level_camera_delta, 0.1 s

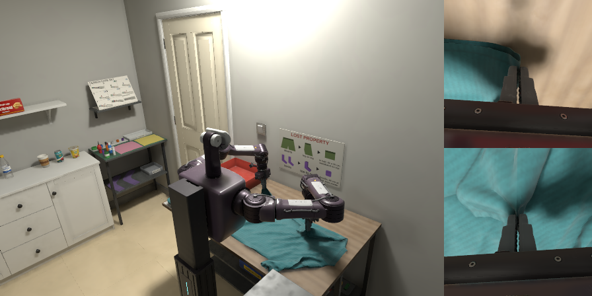R 389 1017 1257, 0 100 0, 32 0 -95, 3. L 216 1017 1707, 8 99 -7, 72 -1 69, 3. Base. Camera 1100, -3 39 92, 100 7 0

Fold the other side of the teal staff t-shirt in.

R500500499500499500498 L499500499500500500503 B500500500
